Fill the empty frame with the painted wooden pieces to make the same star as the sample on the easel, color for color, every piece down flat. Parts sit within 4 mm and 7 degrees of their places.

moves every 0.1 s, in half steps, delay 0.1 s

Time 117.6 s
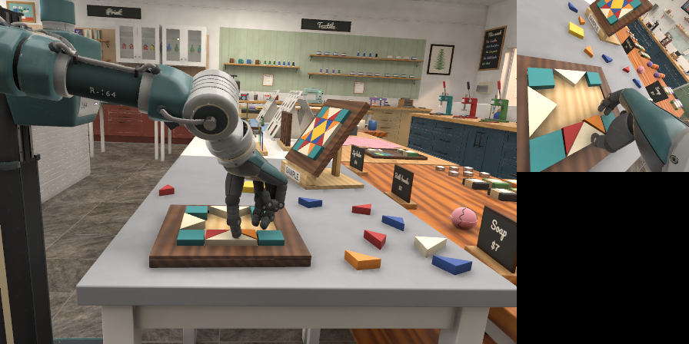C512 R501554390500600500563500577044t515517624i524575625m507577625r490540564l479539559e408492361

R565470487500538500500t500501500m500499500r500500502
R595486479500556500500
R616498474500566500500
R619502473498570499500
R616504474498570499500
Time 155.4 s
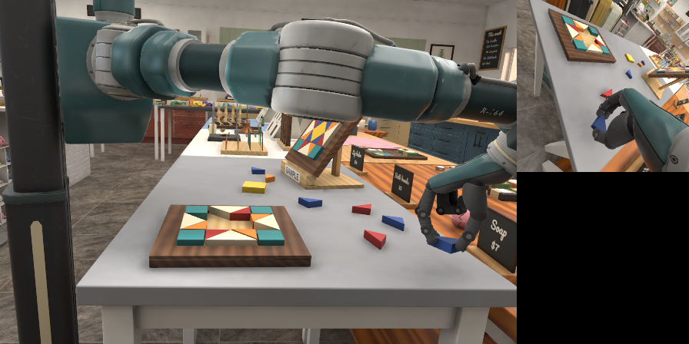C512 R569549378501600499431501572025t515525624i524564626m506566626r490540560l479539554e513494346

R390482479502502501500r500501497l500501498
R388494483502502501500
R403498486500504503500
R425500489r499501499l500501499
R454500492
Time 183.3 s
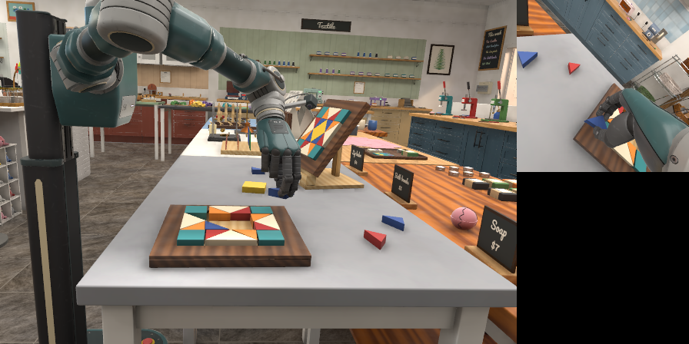C512 R512548421500600500540500409017t515529624i524563626m506561625r490541557l479541552e447478385

R432500402500436500500e314588410
R434500405498440499500
R448510427498454499500
R466518454498470499500
R485516480
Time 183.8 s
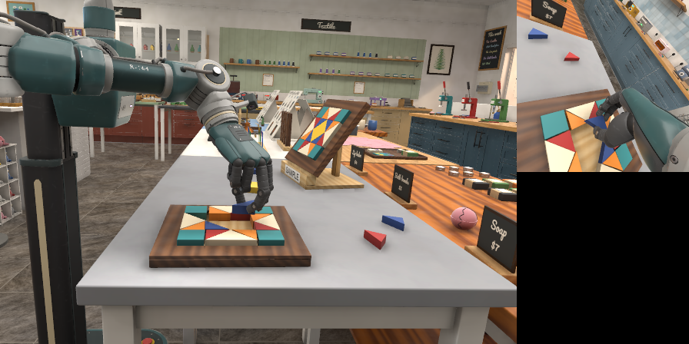C512 R497550400500600500577500436017t515529624i524563626m506561625r490542556l478541551e408496372

hold
R500500500500500500500
R499500502
Rt500509497r500501499l500500499
R498504503500496500500
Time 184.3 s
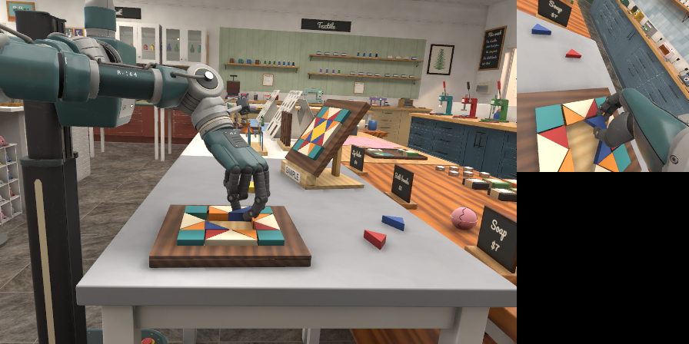C512 R497551399500600500578500437017t515529624i524563626m506561625r490542556l478542551e406497372

R499510502500490500500
R497518500
R497518500
R505512496
R511504491
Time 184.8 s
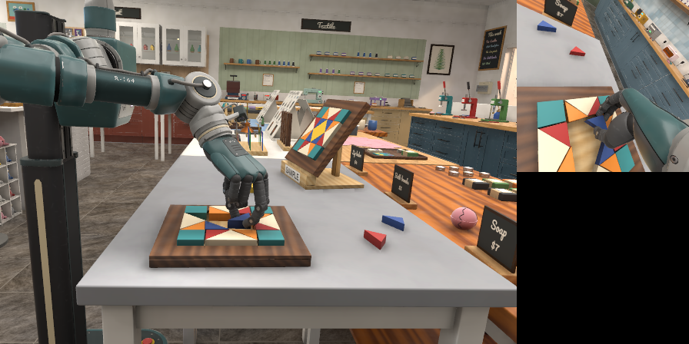C512 R498555399500600500581500441017t515529624i524562625m506561625r490543555l478541551e405497372

R511500488
R508500489
R505500493
hold
hold
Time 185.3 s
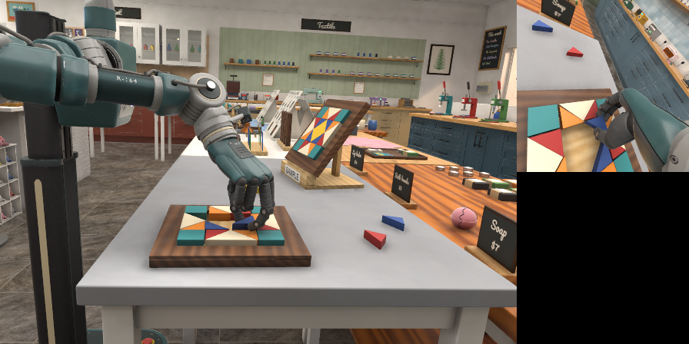C512 R500555396500600500581500441017t514528624i524561625m506560625r490543555l478541551e406496372

hold
Rt501507499i499498499m500499499
Rt500501500i500499500m500499500
Rt500499500i500501500m500501500
Rt500498500i500501500m500501500
Rt500498500i500503500m500503500
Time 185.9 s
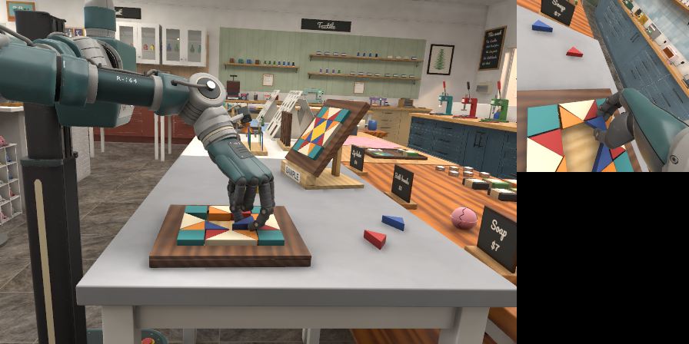C512 R499555396500600500580500441020t514526624i524561625m505561625r490543555l478541551e406496372

Rt500498500i500504500m500503500
Rt501494500i500511500m500511500r500498502l500499502
Ri500512500m501512500r500499504l500499503
Rt501497500i500511500m501511500r500498507l501498506
Rt500501500i500507500m501507500r500499506l501500504
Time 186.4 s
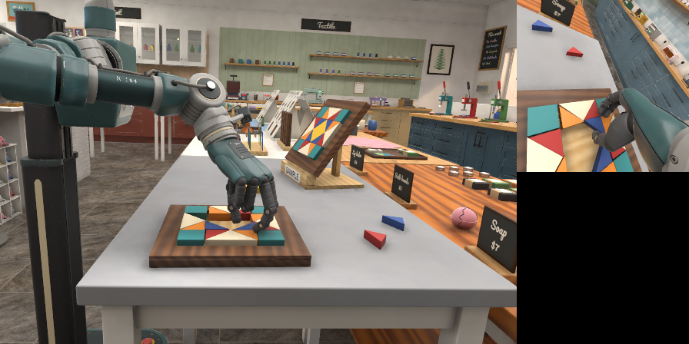C512 R499555396500600500580500441039t515520624i524574625m506574625r490541561l478540555e406496372

R504494505500498500500i500504501r500500503l501500502
R513476509500492500500i500500501m500502501r500500502l500500502
R535466517500482500500i500497501m500498501r500500502
R567470530500466500500i500495500m500496500
R595482539500452500500m500496500r500500502l500500502
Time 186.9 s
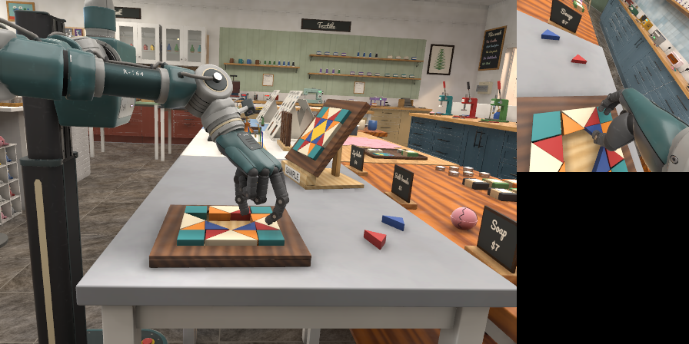C512 R507550399500600500588500452037t515522624i524574626m506575625r490540564l478540558e412494372

R607492545500446500500m500497500r500500502
R611498548501448498500l501500501e595462525
R611500551500448497500e601462534
R609500549500450497500e602468542
R608500548500452497500e598476549
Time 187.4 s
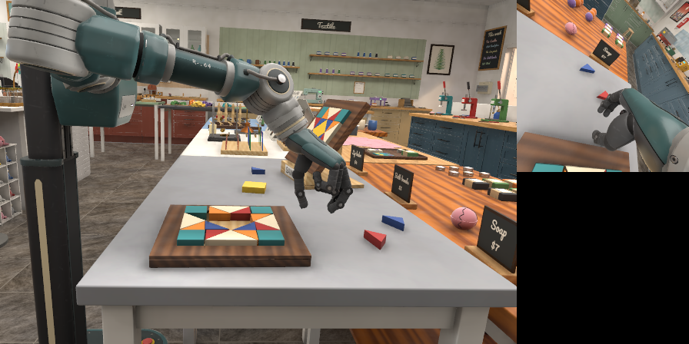C512 R539550412499600500600501501035t515522624i524572625m506572625r490540566l479540559e437484379

R606498547501454498500
R609498547501454498500
R609498547500456497500
R604504546500460497500
R591512544500464497500
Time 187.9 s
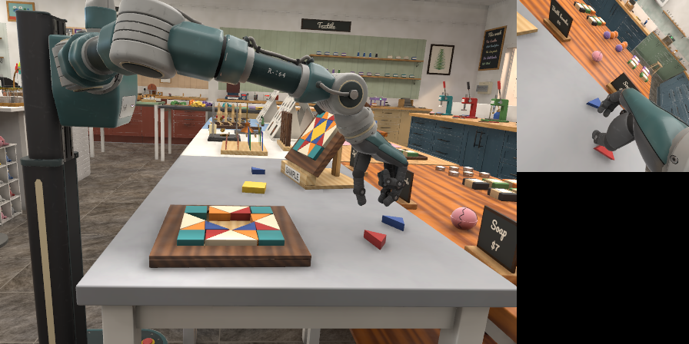C512 R567550423499600500592501539035t515522624i524572625m506572625r490540566l479540559e464486397

R565528536501474498500
R537536524501484498500
R515524510
R502506504498498499500
hold
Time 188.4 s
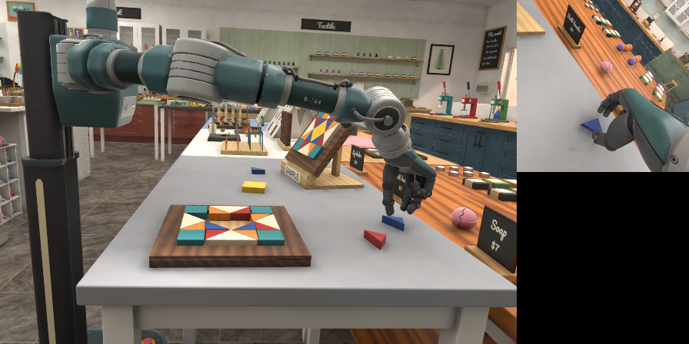C512 R575556427500600501588500548035t515522624i524572625m506572625r490540566l479540559e474494410

R496498502
hold
hold
R495498504
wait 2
R496500502
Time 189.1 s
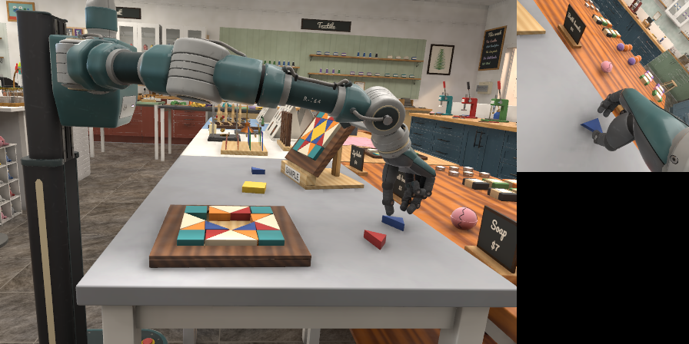C512 R575556427500600500588500548035t515522624i524572625m506572625r490540566l479540559e474494410

R496512502
R496524502
R496526502
R497518500
R496508502
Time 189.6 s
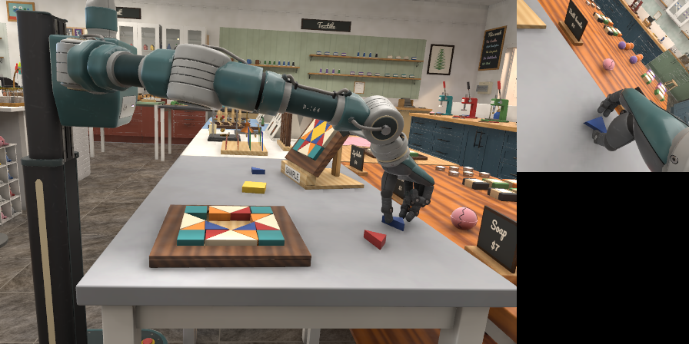C512 R575561427500600500588500548035t515522624i524572625m506572625r490540566l479540559e475497410

hold
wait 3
Rt500502500i500497500m500497500
Rt500507500i500491500m500491500
Rt500511500i500488500m500488500
Rt500510500i500492500m500492500
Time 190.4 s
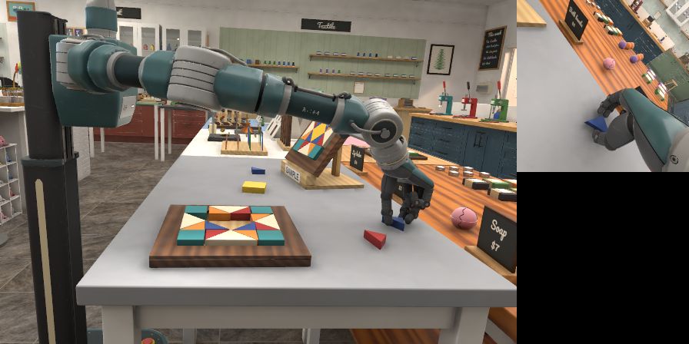C512 R575561427500600500588500548022t515528624i524564626m506564626r490540566l479540559e475497410

Rt500503501i500494500m500497500
R496498502500498500500t501502499i499498499m500498498
Rt501507497i499496498m500496497r500500498l500500498
Rt502512496i499495498m500494497r500500497
R496494502m500495498l501500497
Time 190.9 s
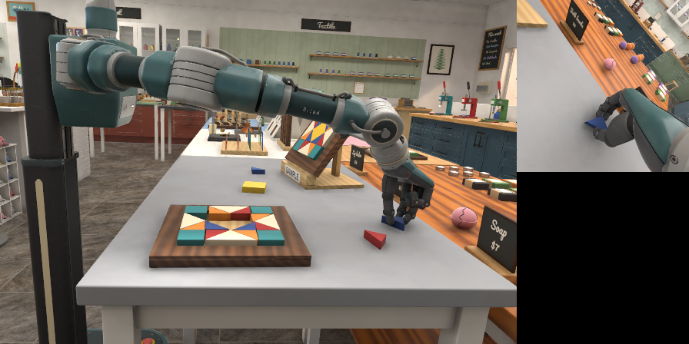C512 R575561427500600500587500549019t515528624i524562625m507562625r490540565l479540558e475498411

R494472501t501511497r500500497e498482499
R490448498i499494498m499494498r500500497l501501498
R460440491500496500500l500500498
R421452487500490500500r500500497l500500498
R391468478500486500500
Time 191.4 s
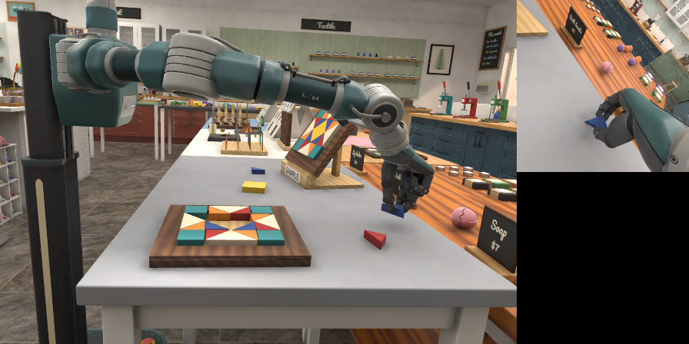C512 R570552426500600500586500551017t515529624i524562625m506562625r490540561l479540555e467490401

R375482476500484500500r500501497l500501498e403484408
R373494475502482501500e404494421
R373500475502482501500e402502431
R373502475500482503500m500495499r500501498l500501498e400512440
R372500474500480503500e395512448
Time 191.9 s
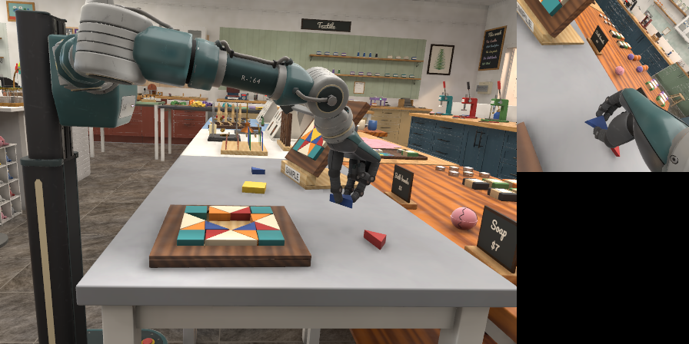C512 R539549419501600500578499563017t515529624i524561625m506562625r490541558l479541552e441489380

R372502474502480501500
R370504473502482501500r499501499
R371502471499482502500
R380500473499482502500
R407504479500486503500
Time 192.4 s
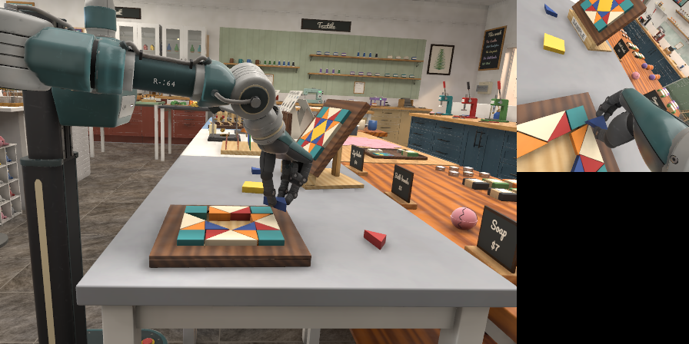C512 R504550412501600500566499576017t515529624i524561625m506562626r490542556l478542551e411493372

R439510489500492503500
R471510497
R488504499500498500500
R497500500t499511498m500495498r500501500
hold
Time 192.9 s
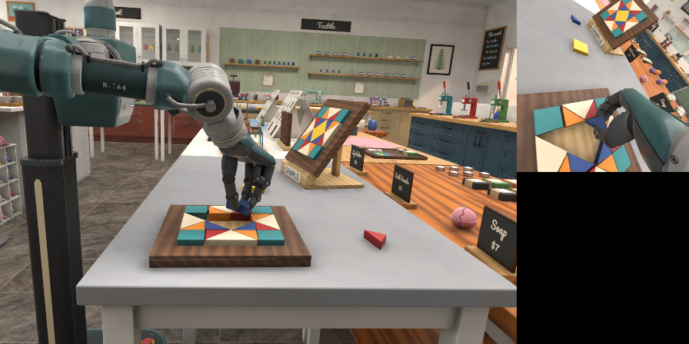C512 R496551410500600500563499578017t515529624i524561625m506562626r490542556l478542551e404494372

R499500502
R499506502
R499512502499502502500
R498516503
R499516504
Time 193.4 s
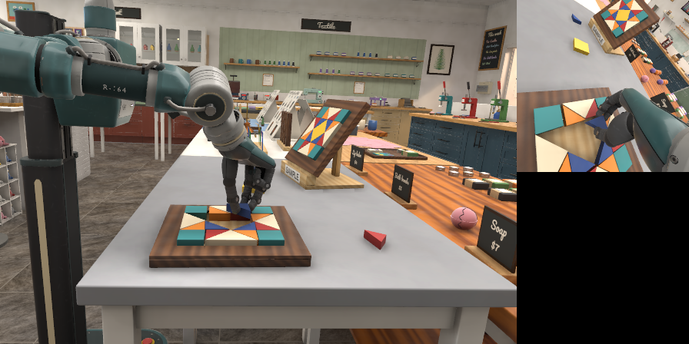C512 R496554410499600500563500578017t514529624i524561625m506562626r490543556l478542551e405494372

R503508507
R506502512t502511497
R506500512
R506500509
hold
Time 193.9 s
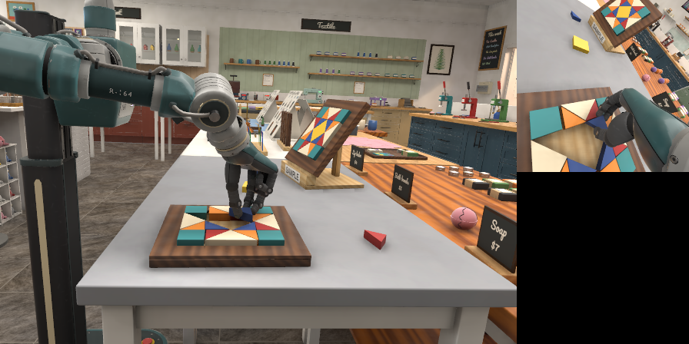C512 R497555412499600500563500578017t515529624i524561625m506561625r490543556l478542551e407493372

hold
hold
Rt500506498i499498499m500498499
Rt500499500i500499500m500499500
Ri500501500m500501500
Rt500499500i500502500m500502500
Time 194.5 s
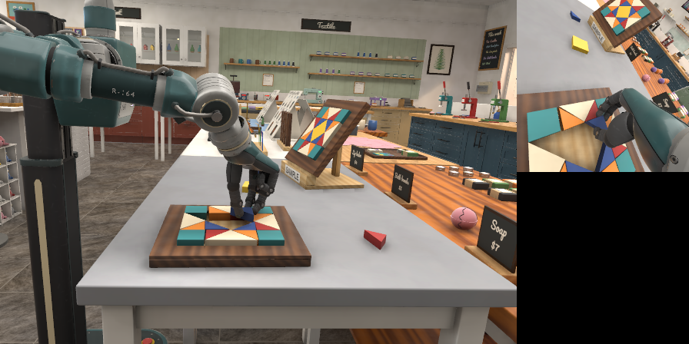C512 R498555412499600500563500578019t514527625i524561625m506561625r490543556l478542551e407493372

Rt500499500i500503500m500503500
Rt500498500i500504500m500504500
Rt500493499i500510500m500510500r500498503l500499503
Rt500495499i500511500m500511500r500497504
Rt501497500i500511500m501510500r500498506l501498506
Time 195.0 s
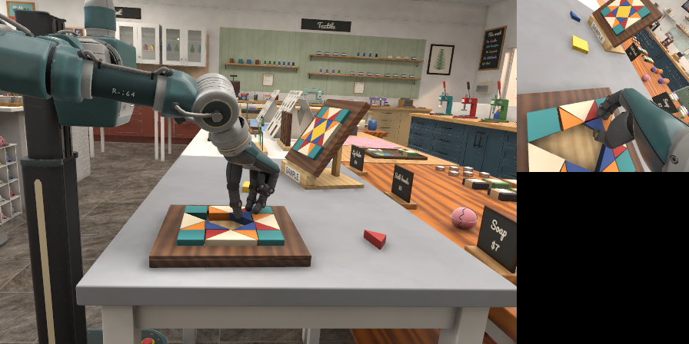C512 R498555412499600500563500578030t514523624i524568625m506568625r490542558l478541552e407493372

Rm501507500l500499504
R504488501500502500500i499504501m501504501l500500503
R518470498500506500500i499501501m500500501r500500502l500500502
R548464494501516498500i500497501m500497501r500500502
R586476489500526500500i500495500m500495500r500500502
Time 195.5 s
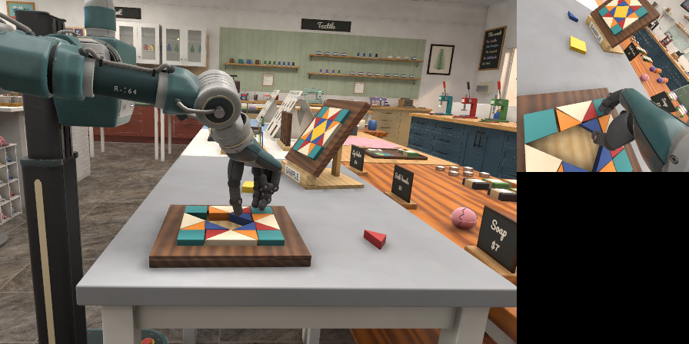C512 R501551411500600500566500575040t515521624i523577626m507576626r490540563l478540558e410493372

R612490486500534500500r500500502l501500501
R621496487498538499500
R622498485498540499500
R625496485498538499500l500499501
R626500483498538499500
